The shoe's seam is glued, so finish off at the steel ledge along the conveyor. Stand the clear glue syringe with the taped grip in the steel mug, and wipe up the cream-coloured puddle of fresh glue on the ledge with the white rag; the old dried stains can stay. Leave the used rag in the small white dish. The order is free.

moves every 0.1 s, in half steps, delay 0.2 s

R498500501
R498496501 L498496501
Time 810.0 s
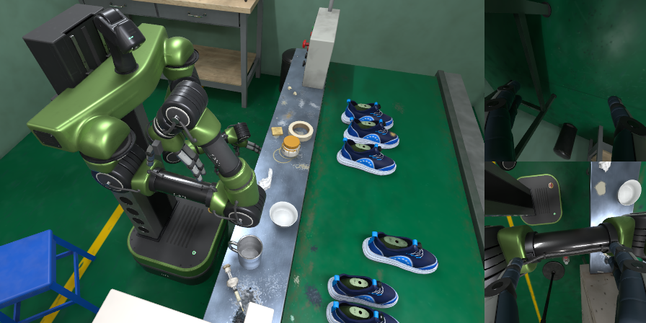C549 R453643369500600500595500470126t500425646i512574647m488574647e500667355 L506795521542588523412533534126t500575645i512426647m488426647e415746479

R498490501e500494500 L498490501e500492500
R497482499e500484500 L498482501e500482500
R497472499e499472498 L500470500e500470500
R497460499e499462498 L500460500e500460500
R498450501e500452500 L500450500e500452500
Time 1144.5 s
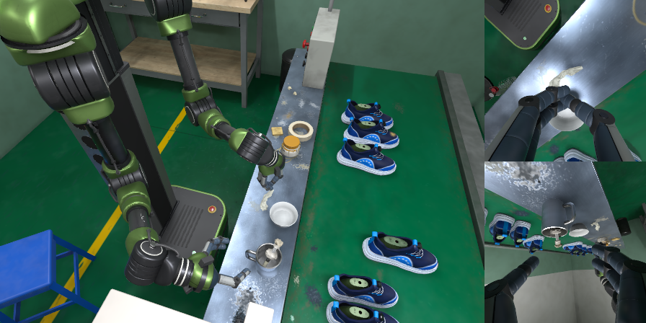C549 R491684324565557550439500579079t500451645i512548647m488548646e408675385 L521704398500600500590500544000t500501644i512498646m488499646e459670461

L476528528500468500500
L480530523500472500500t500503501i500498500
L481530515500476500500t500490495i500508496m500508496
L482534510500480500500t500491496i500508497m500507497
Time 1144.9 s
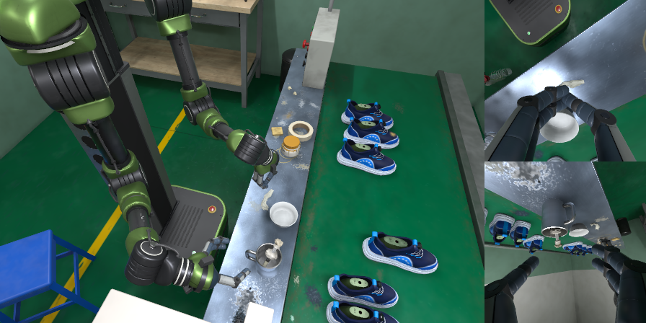C549 R491684324565557550439500579079t500451645i512548647m488548646e408675385 L517708403500600500580500560000t500504645i512496646m488497647e457671464

L483536504500484500500t500496499i500504499m500503499
L486536500500488500500t500500501i500501500m500500499
L488534496t500501500i500499500m500499500
L489532491t500502500m500499500
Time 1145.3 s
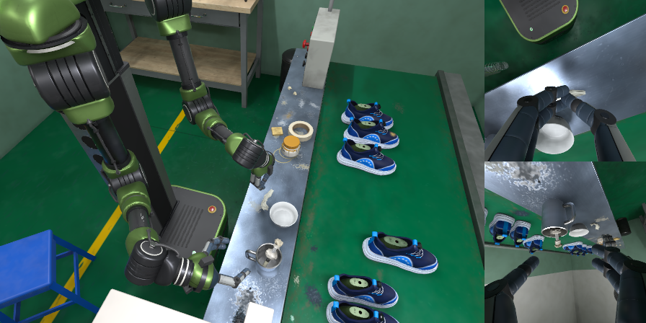C549 R491684324565557550439500579079t500451645i512548647m488548646e408675385 L515714404500600500572500569000t500503645i512497646m488497646e457671464

L490528485t500501500
L491524480t500499500i500501500m500501500
L490522478i500502499
L490520478i500501499
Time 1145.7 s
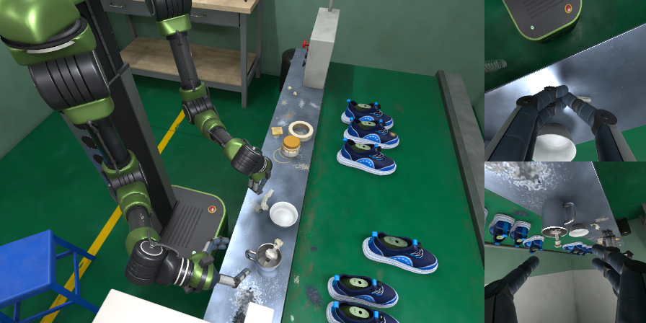C549 R491684324565557550439500579079t500451645i512548647m488548646e408675385 L513719402500600500571500570000t500504645i512496646m488496646e457671463

L491518480t500501500i500501500
L491514480
L492514481i500501500
L492512484t500500499
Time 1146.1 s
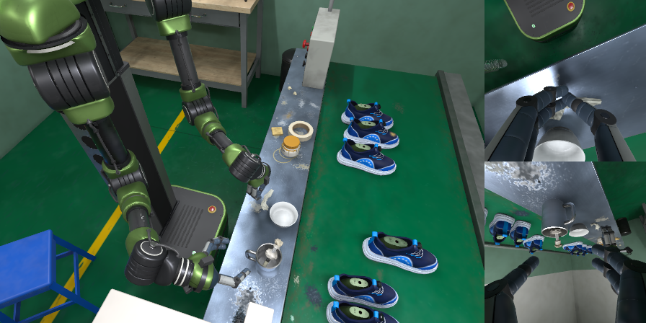C549 R491684323565557550439500579079t500451645i512548647m488548646e408675385 L512722398500600500571500570000t500504645i512496647m488496647e457670461

L493510486
L493506490t500499499i500501499
Lt500498500i500502499m500501499
hold
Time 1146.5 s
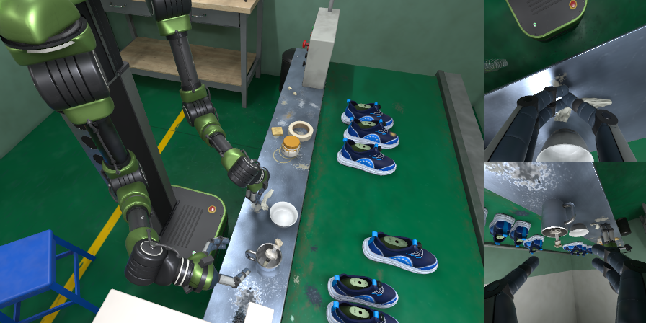C549 R491684323565557550439500579079t500451645i512548647m488548646e408675385 L511724396500600500571500570000t500505644i512496647m488497647e457670459

hold
Li500501500
Lt500499500
Lm500501500
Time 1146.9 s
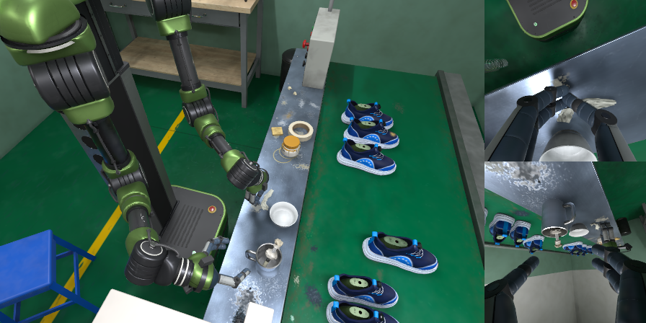C549 R491684324565557550439500579079t500451645i512548647m488548646e408675385 L511725395500600500571500570000t500504645i512496646m488496646e457670459

Lt500500499i500501499
Lt500500499m500501500
hold
Lt500498499i500502499m500501499
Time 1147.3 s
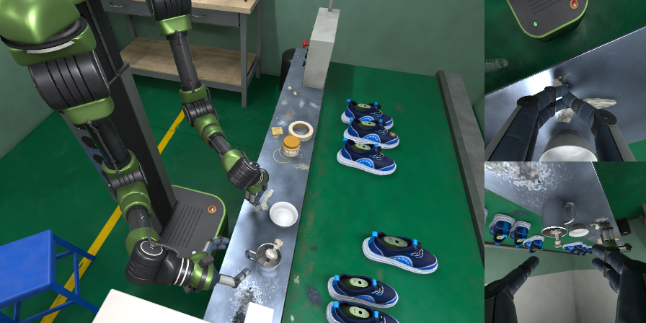C549 R491684323565557550439500579079t500451645i512548647m488548646e408675385 L511724395500600500571500570000t500504644i512496646m488496647e457670459

L498496501
L498494501t500498500
L501490502500504500500t500499500i500501500
L501488502500506500500t500504500i500497500m500496500
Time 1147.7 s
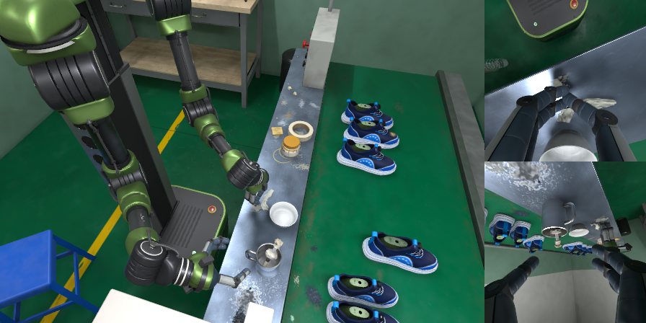C549 R491684324565557550439500579079t500451645i512548647m488548646e408675385 L511724395500600500571500570000t500504644i512496646m488496646e457670459

L502486503500510500500t500510501i500491501m500491501
L502486503500512500500t500516501i500488500m500487500
L503484505500516500500t500523501i500481500m500477500
L505484504500520500500t500523500i500477500m500476500
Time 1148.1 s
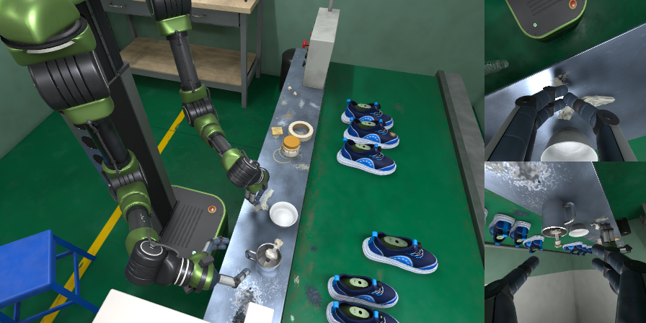C549 R491684323565557550439500579079t500451645i512548647m488548646e408675385 L511722395500600500574500567007t500513645i512489647m488489646e457670459

L505486504500524500500t500515500m500483500
L508486504500528500500i500489500
L509486506500534500500
L511486505500540500500
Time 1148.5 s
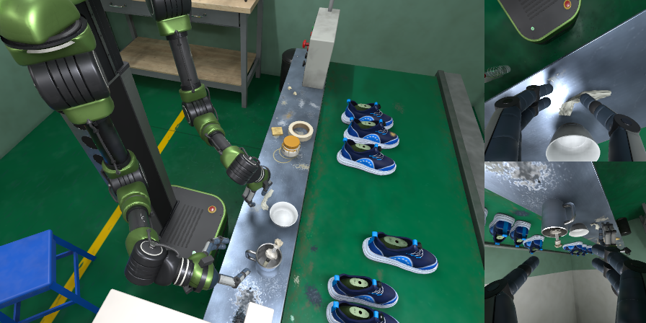C549 R491684324565557550439500579079t500451645i512548647m488548646e408675385 L512720395500600500581500558050t500534645i512468647m488467646e457670461

L513488505500544500500
L515488504499546498500
L518492505499546498500
L518494505499546498500
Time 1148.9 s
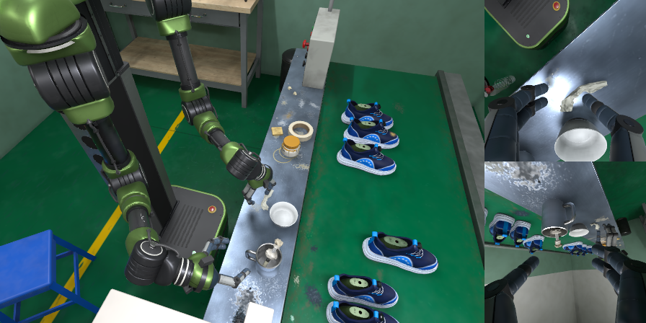C549 R491684324565557550439500579079t500451645i512548647m488548646e408675385 L514719396500600500591500541051t500535645i512466647m488466646e456671464

L518496505500542500500
L516498506500540500500
L513500505500536500500
L513502505499534498500
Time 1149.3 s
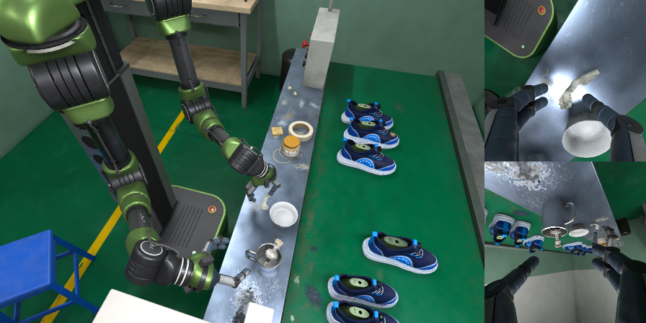C549 R491684324565557550439500579079t500451645i512548647m488548646e408675385 L517718396500600500598500519051t500535645i512466647m488466646e455672466

L512502504497530499500
L512502504497528499500
L511502502498524501500
L509504503500522500500
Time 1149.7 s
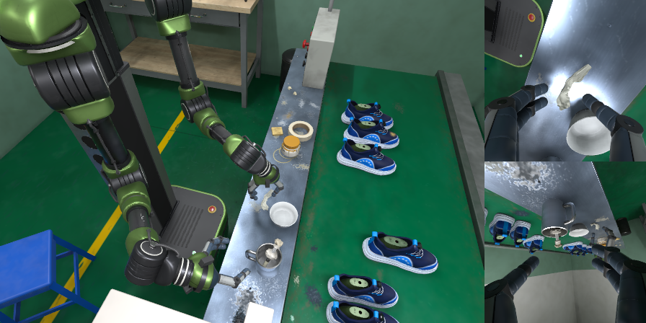C549 R491684324565557550439500579079t500451645i512548647m488548646e408675385 L519718397500600500600500499051t500535645i512466647m488466646e454673469

L507504503500516500500
hold
hold
L501498502499502498500
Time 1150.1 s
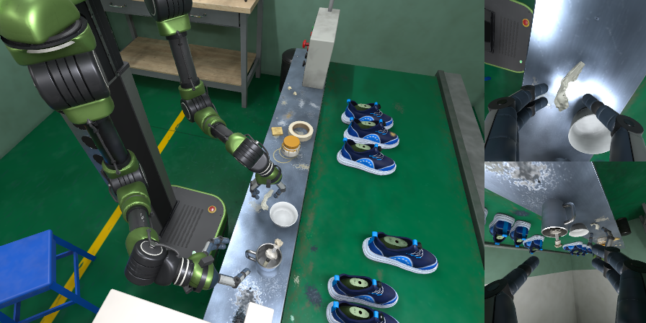C549 R491684324565557550439500579079t500451645i512548647m488548646e408675385 L520719397500600500599500489051t500535645i512466647m488466646e454673469

hold
hold
hold
L499500503t500492500i500508500m500508500
